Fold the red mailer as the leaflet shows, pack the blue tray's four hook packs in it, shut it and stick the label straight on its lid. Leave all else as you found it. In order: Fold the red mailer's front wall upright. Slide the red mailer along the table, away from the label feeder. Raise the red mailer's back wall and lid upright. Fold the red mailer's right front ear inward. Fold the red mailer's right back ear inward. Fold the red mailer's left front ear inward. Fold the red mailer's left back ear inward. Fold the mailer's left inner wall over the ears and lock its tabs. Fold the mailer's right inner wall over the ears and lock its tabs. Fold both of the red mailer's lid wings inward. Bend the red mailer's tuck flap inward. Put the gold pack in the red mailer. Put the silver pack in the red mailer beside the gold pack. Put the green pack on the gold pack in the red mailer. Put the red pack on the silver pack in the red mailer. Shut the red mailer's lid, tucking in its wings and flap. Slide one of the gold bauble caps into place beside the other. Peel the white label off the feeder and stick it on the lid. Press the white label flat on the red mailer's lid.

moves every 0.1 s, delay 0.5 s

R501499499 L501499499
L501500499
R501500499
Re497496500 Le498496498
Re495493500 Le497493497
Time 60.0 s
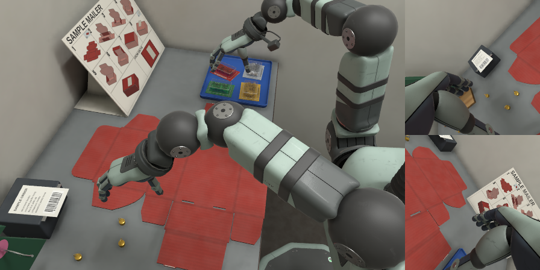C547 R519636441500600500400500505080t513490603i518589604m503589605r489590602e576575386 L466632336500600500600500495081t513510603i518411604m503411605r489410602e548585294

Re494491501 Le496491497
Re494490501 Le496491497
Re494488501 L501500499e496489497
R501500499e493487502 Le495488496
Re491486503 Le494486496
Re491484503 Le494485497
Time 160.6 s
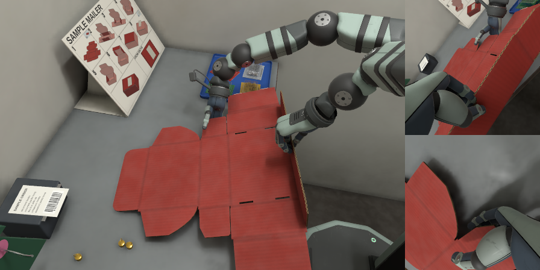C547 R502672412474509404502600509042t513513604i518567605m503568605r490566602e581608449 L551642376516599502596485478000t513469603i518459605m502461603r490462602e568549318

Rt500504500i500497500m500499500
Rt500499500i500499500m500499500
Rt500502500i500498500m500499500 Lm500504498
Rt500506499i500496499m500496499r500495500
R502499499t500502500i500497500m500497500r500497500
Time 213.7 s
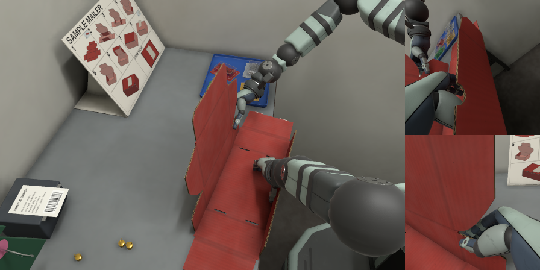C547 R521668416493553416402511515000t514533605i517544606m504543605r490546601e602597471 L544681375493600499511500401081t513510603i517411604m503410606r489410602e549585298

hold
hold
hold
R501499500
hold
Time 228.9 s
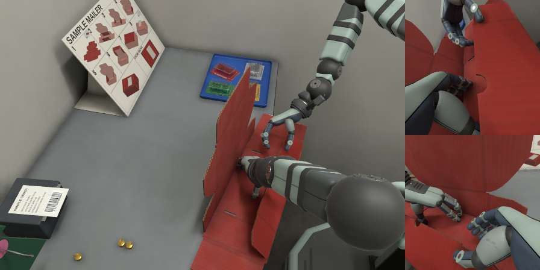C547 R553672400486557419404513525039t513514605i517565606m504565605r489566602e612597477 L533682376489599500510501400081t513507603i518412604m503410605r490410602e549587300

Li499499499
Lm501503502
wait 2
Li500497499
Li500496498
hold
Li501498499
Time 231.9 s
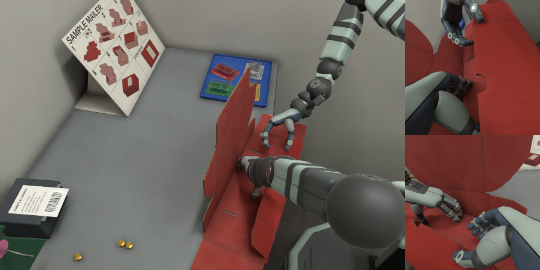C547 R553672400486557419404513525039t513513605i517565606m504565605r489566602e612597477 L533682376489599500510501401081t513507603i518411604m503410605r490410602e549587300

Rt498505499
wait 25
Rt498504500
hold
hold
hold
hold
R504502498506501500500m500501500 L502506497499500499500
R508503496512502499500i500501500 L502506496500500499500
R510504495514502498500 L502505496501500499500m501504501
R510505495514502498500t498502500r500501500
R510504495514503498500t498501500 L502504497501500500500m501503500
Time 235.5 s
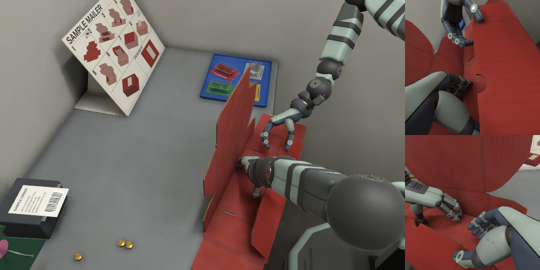C547 R553672400486557419404513526039t513513605i517565606m504565605r489566602e612597477 L533682376489599500510501401081t513507603i518411604m503410605r490410602e549587300

R509504494514503498500t498500500 L502504497502500500500t501500500
R508503494513502498500t498499499i500501500m500501500 L502504497503500500500m500500499
R508503494513502498500 L502504497m499497499
R509504494514503498500t498499499r500501500 L502504497502501500500
R509504495514503498500 L501504497503501500500t502500500m499497500
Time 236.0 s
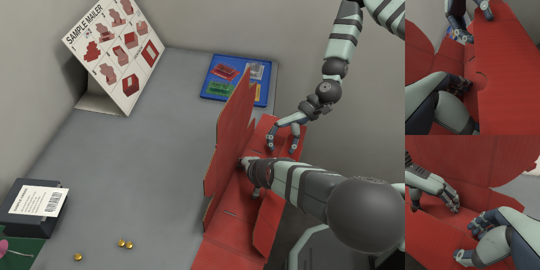C547 R558675399485575436406509532039t513515605i517566606m504566605r489567602e606592473 L533682376489599502510503401081t513507603i518411604m504413606r490410602e549587299

R508503495512502498500t499499500i500501500m500501500 L501503496503500500500
R508503496511502498500t501499501e465478407 L502503496503500500500
R506502497509502499500e477490420
R503500498505501500500 L502504498
R501500500502501500500
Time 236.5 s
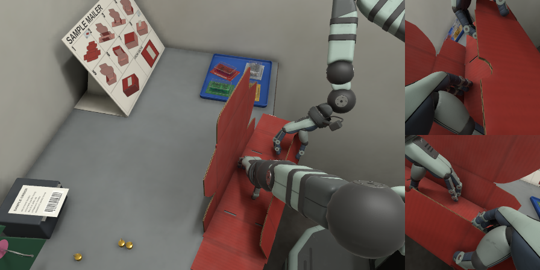C547 R562677397486589457408504538042t511512604i517567606m504567605r489567602e587579452 L533681376489599505509506401081t513507602i518411604m504411605r490410602e549588297

R501501502
hold
Lt502500501
hold
hold
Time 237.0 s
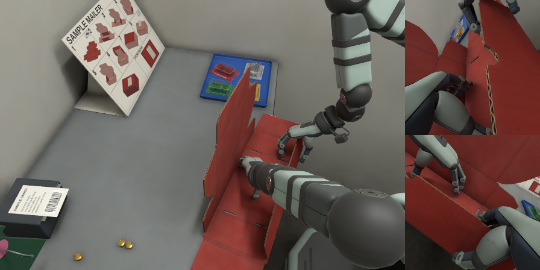C547 R564678396486594468409500541043t512511605i517568606m504568605r489568602e576573421 L533681376489599507509508401081t513506602i518411604m503410605r490410602e549588296

Re498502503 L502505498e498507497
R501500499e496503504 Lt503500500e498506498
R501501499e495503503 L501506498e498504501
Re494503503 Le497502502
Re494502504 Le497502502
Re494502505 Le497501503
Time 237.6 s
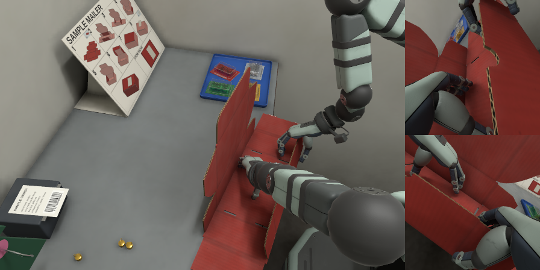C547 R564678397486594469409500541043t512511605i517568606m504568605r489568602e576573421 L533681376489599507509508401081t512506603i518411604m503410605r490410602e549588296

Re495501505 Le498501503
Re496500504 Le498501503
Re497498501 Le499501503
Re497497499 Le499502503
R501499499e497496496 Le500502503
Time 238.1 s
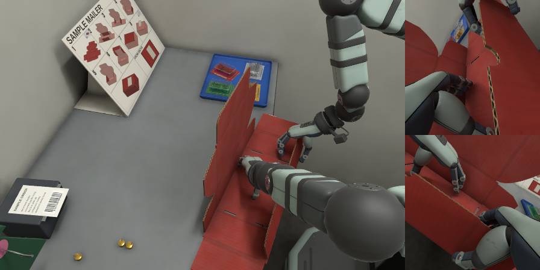C547 R564678396486594468409500541043t512511605i517568606m504568605r489568602e573574423 L533681376489599507509508401081t513507603i518411604m503410605r490410602e548587297

Re497495494 L502505497e500502502
R501499499e498495493 Le501503502
Lt502500500
R501499499e499497495 Le500504501
L502504498
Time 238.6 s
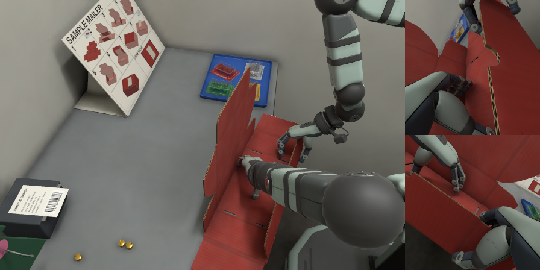C547 R564678397486594469409500541043t512511605i517568606m504568605r489568602e571573423 L533681376489599507509508401081t513507603i518411604m503410605r490410602e547584300

hold
hold
hold
hold
hold
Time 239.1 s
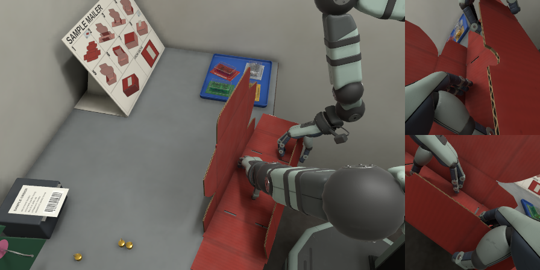C547 R565678397486594468409500541043t512511605i517568606m504568605r489568602e570572421 L533681376489599507509508401081t514506603i518411604m503410605r490410602e547583301

Lt501500500
hold
hold
hold
hold
L502504498
hold
hold
hold
Lt502500500
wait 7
R499500501
R497500501
R495500501500499500500
R495500501
R496500502500498500500t501500500
R496500503500497500500
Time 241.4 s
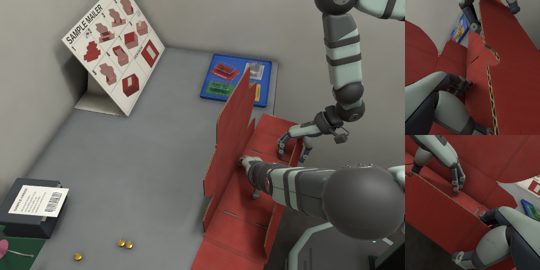C547 R564678397486594468409500541043t512511605i517568606m504568605r489568602e570572420 L533681376489599507509508401081t513507602i518411604m503410605r490410602e547583301

R496500503500497500500
R496500503500497500500t500503499e500497493 Lt503500500
R496500504500496500500e500498497
R496500504500496500500t500504499
R496500503500497501500e500500501
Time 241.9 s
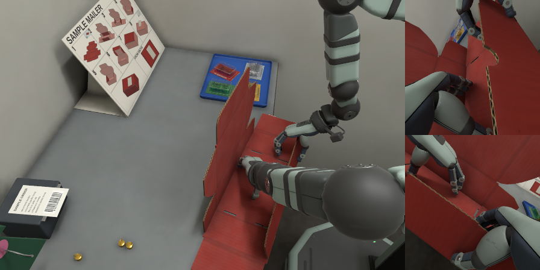C547 R562678398487594468407500538046t513509605i517568606m504568605r489568602e570568415 L533681376489599507509508401081t513506602i518411604m503410605r490410602e547583301

R496499503500497501500t499504500e500500505 Lt504500500
R496499503500496500500t499504500e500500506
R495499503500496500500
R496500503500497500500t499504500
R497499503500497500500
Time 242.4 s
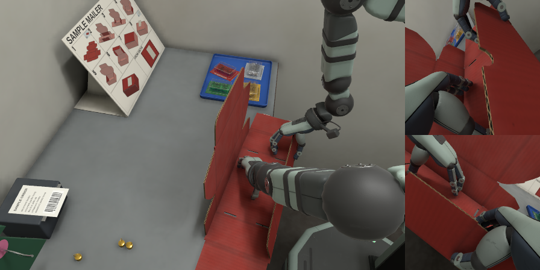C547 R560679400489594467405500532045t513509604i517568606m504568605r489568602e570567412 L533681376488599507509508401081t512506602i518411604m503410605r490410602e547583301

R496499503500496500500
R495499503500496500500t500504500
R495500503500497500500 L503504499
R496500503500497501500
hold
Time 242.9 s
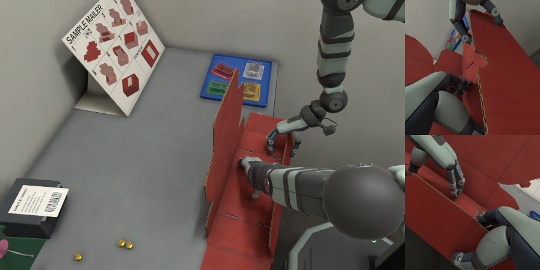C547 R557678401492594467403500526044t513511604i517568606m504568605r489568602e570567413 L533681376488599507509508401081t513507602i518411604m503410605r490410602e547583301

hold
hold
hold
hold
hold
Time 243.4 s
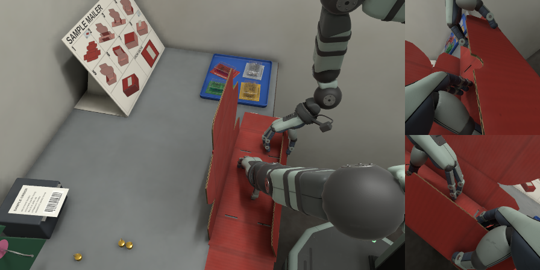C547 R555678402493594466402500520044t513511604i517568606m504568605r489568602e570568413 L533681376488599507509508401081t512507602i518411604m503410605r490410602e547583301

hold
hold
hold
hold
Rt499503500
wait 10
R502495490500501500500e502492509 L502505499499499499500
R504489479500502500500e503484508 L502506500496499499500
R506484474500503500500t500501500 L503507500495499499500
R507484475500503500500t501498500 L503508500496499499500
R508488482
R507493490
R507496495
R507496496
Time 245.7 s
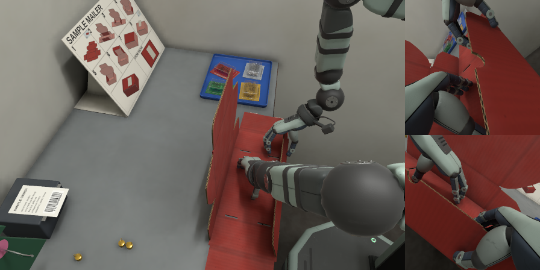C547 R556675397492594466403500522041t512513604i517568606m504568605r489568602e571562415 L532682376489599502509503400081t512507602i518411604m503410605r490410602e547582304

R508496496
R509496497 Lm501501501
R510497497
R510498497
R510500498
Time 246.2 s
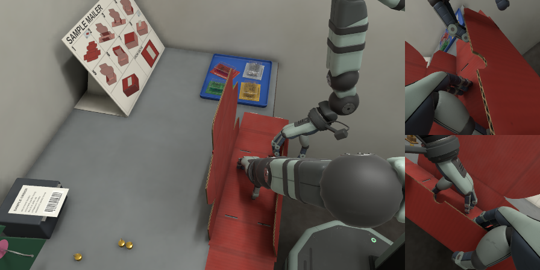C547 R560670389492594467403500524043t513512604i517568606m504568605r489568602e572559412 L532682376489599500510501400081t513507602i518411604m503410605r490410602e547582305

R510500498 L503507498498500499500
R510500498i500499500
R509501498m499499500
R506500499
R503500500
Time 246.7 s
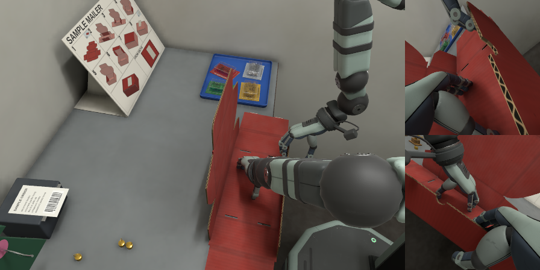C547 R564669388492594467403500524044t513512604i517568606m504568605r489568602e571559411 L532682376489599501510502400081t513507602i518411604m503410605r490410602e547582305

hold
Lm500501502
Rm500498500
Rm500498499
Rr501499500
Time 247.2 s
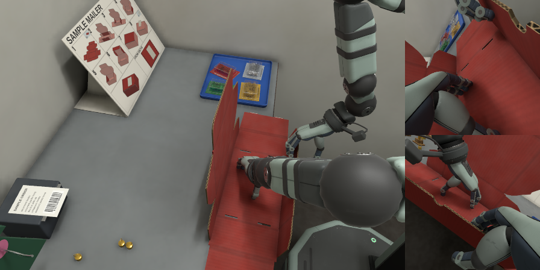C547 R568669387492594467403500524044t513511604i517568606m503569605r489569602e571561411 L532682376489599500510501400081t514507602i518411604m503410605r490410602e547582305

Rm501498499 Lm501501501
Rr500498499
hold
Rm500498500
Rr500499500 L503507498
hold
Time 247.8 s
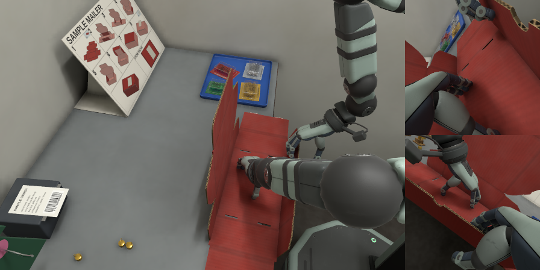C547 R568669387492594467403500524043t513511604i517568606m504568605r490568602e571561411 L532682376489599501510502400081t514507602i518411604m503410606r490410602e547582305

hold
Lt502499500m501501500
Rm500498500
hold
Rr500499501
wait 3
Lt501499501
hold
R503500499
R505500498m499499500r500500499 Lt501499500m501501501
hold
Lm500501502
Rm500499500
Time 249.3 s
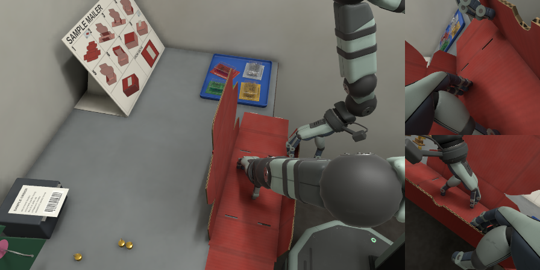C547 R568669387492594467403500524043t513511604i517567606m504567605r490568603e571561411 L532682376489599500510501400081t514507602i518411604m503410605r490410602e547582305

hold
Lm501502501
hold
Rm501498500r500499500
hold
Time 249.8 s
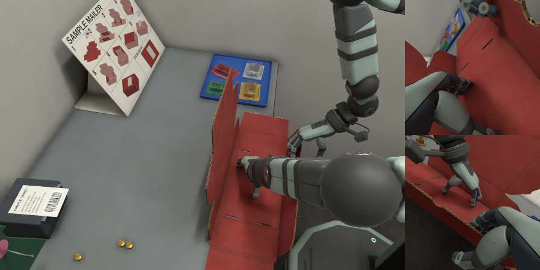C547 R569669386492594467403500524043t513511604i517567606m503568605r490568602e571563411 L532682376489599500510501400081t514507602i518411604m503410605r490410602e547582305

hold
hold
hold
Rm500499499
hold
Rr500499501
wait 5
Rr499499499
hold
hold
Rr500499500
hold
Lm502502501
Rr501499500
Rm500499501
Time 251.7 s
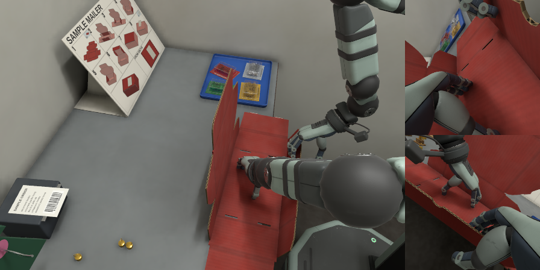C547 R569669387492594467403500524043t513511604i517567606m504568606r490568602e571563411 L532682376489599501510502401081t514507602i518411604m504410605r490410602e547582305

hold
hold
Rm499498500 Lt500499501
hold
Lt500499500
Rm500499499 Lt500499500
Lm501502500
hold
hold
Lm501502501
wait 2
Rm501499500
hold
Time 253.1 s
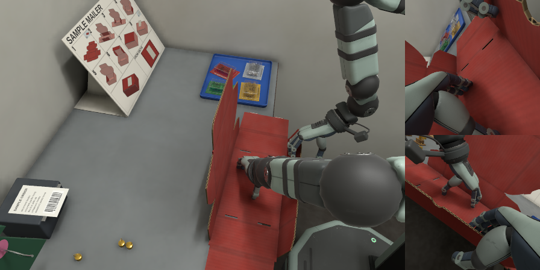C547 R569669387492594467403500524043t513511604i517567606m503567605r490568602e571563411 L532682376489599500510501401081t514507602i518411604m503410605r490410602e547582305

Rr499500500 Lm501502502
Li499500500
hold
R497501505 Lt500499500
R490503513e502491506
R483503517m499500500 Li501500500
R480502518r501500500
R485503518
R493506521m500501500
R497509523
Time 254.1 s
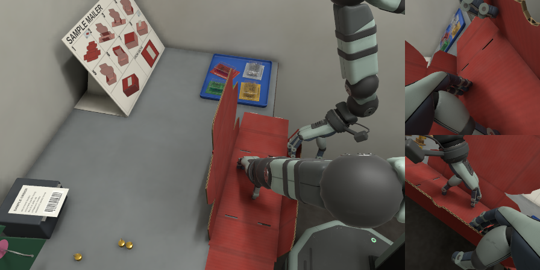C547 R568670388492594467403500524043t513511604i517567606m504567605r489568602e571561412 L533682376489599501510502401081t514507602i517411604m503410605r490410602e547582305

R498510524
R499511522
R502512520
R504512518 Lm502502501
R504511517
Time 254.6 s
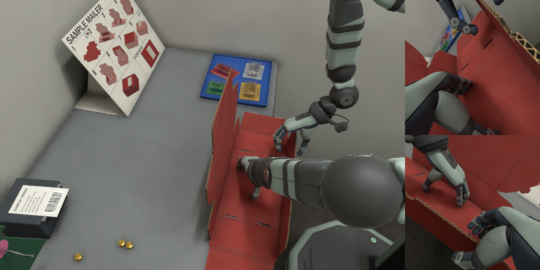C547 R561672399492594467403500524043t513511604i517567606m503567605r490568602e571563417 L533682376489599501510502401081t513507602i518411604m503410606r490410602e547582305

R503507513 Lm502502500
R502503506
L502507498498500499500
R501500500
Lm501502501
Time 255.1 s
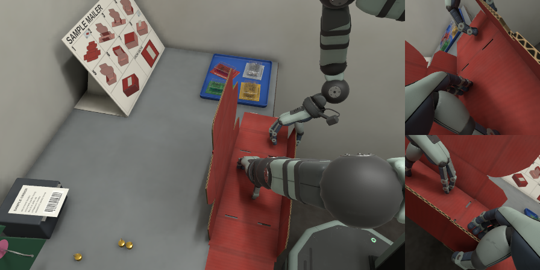C547 R561678410492594467403500524043t513511604i517567606m503568605r490568602e571572426 L533682376489599501510502401081t514507602i518411604m503410605r490410602e547582305

hold
hold
hold
Li499499500m501502502
hold
hold
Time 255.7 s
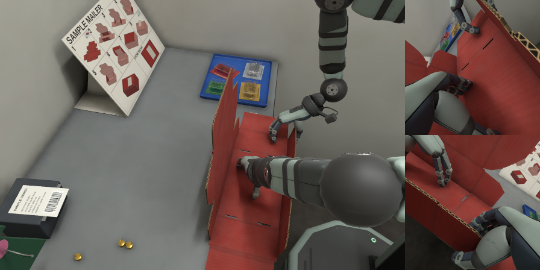C547 R562680412492594467403500524043t513511604i517567606m503568605r490568602e571573427 L532682377489599500510501401081t514508602i518411604m504411605r490410602e547582305

L503507497t499499500
hold
hold
hold
Li501500500m501501501
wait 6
R495498503
R489496505
R485496504
R484498502 Lm501501500
R483499501
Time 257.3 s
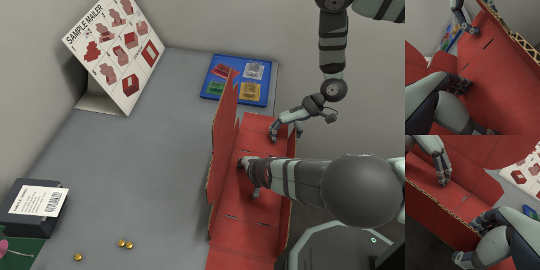C547 R562680412492594467403500524043t513511604i517567606m503568605r490568602e571573427 L533682376489599501510502401081t513507602i518411604m503410605r490410602e547582305

R482499499t500501500
R483499496t500502500
R485499494
R486499492t500503500
R487500490 Lm501501501
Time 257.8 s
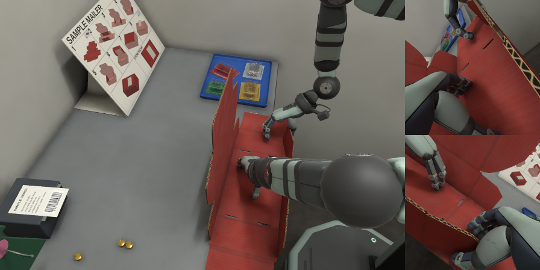C547 R555679414492594467403500524045t513510604i517567606m503568605r490568602e571569425 L533682376489599501510502401081t513507602i518411604m503410605r490410602e547582305

R488500488t501504500
R489500487
R491499486 Lt500499500
R493499485t502503500 Lm501502502
R495500485
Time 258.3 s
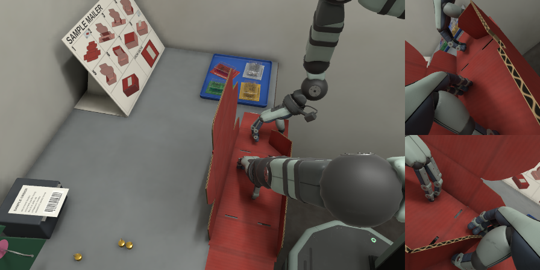C547 R547678411492594467403500524046t512509604i517567606m503568605r490568602e571566421 L533682376489599500510501401081t513507602i518411604m503410605r490410602e547582305

R498501486
R500501486t502501500
R501500488t502500500 Lt501499501
R501500493
Rt502499500
